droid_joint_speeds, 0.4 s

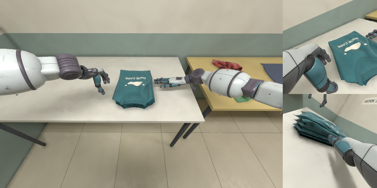R joints 92 49 -96 75 141 -37 -77, 789 -218 808, 7 26 -96, 39 88 27, 35, tips 73 128 92, 38 177 119, 6 189 125. L joints 119 65 -112 121 55 -49 74, 667 231 977, -3 -20 -98, -100 2 3, 79, tips 21 -8 153, 30 -108 154, 5 -108 154. Torso joints 487. Base. Head 0 49. Camera 190 0 1449, 66 0 -75, 0 -100 0

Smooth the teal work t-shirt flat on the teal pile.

[0.02, -0.04, -0.01, 0.02, -0.04, 0.04, 0.07, 0.70, 0.000, 0.000, 0.000, 0.000, 0.000, 0.000, 0.000, 0.000, 0.000, 0.00, 0.00, 0.00, 0.00, 0.00, 0.00, 0.00, 0.33, 0.000, 0.000, 0.000, 0.000, 0.000, 0.000, 0.000, 0.000, 0.000, 0.000, 0.000, 0.000, 0.000, 0.00, 0.00]
